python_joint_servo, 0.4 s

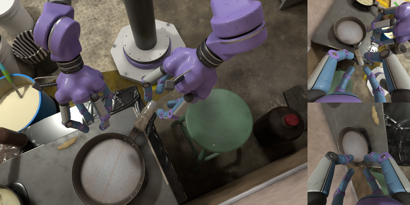R joints 11 -8 90 147 81 27, 683 -211 781, 54 -3 -84, -54 76 -37, 50, tips 0 -35 179, 35 0 178, 0 35 179, -35 0 179. L joints 32 -11 67 62 -108 119, 688 -7 848, 11 -61 -79, -26 -78 57, 50, tips 0 35 179, 34 0 179, 0 -35 179, -35 0 178. Camera 889 -21 1411, -33 -1 -94, 20 98 -8
right.servo_j([0.190, -0.135, 1.577, 2.574, 1.413, 0.466])
right.gripper.move(0.050)
right.move_thumb(0.000, -0.035, 0.179)
right.move_index(0.035, 0.000, 0.178)
right.move_middle(0.000, 0.035, 0.179)
right.move_ring(-0.035, 0.000, 0.179)
left.servo_j([0.557, -0.186, 1.177, 1.079, -1.879, 2.070])
left.gripper.move(0.050)
left.move_thumb(0.000, 0.035, 0.179)
left.move_index(0.034, 0.000, 0.179)
left.move_middle(0.000, -0.035, 0.179)
left.move_ring(-0.035, 0.000, 0.178)

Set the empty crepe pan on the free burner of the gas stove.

right.servo_j([0.196, -0.135, 1.587, 2.565, 1.436, 0.456])
right.move_thumb(0.000, -0.035, 0.178)
right.move_middle(0.000, 0.036, 0.179)
right.move_ring(-0.035, 0.000, 0.178)
left.move_index(0.035, 0.000, 0.179)
left.move_ring(-0.034, 0.000, 0.178)
